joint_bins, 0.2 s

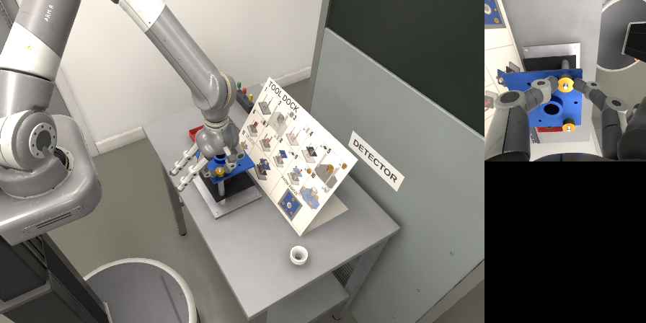R joints -49 50 -61 128 53 55 111, 469 -31 998, 0 0 -100, -99 10 0, 20, tips 0 -23 175, 30 126 155, 0 21 177, -30 126 156. Torso joints 915. Base. Camera 211 -651 1792, 31 58 -75, 88 -48 -1

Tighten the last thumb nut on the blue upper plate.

128 128 128 128 128 128 128 9 128 128 128 128 128 128 128 128 128 128 128 128 128 128 128 128
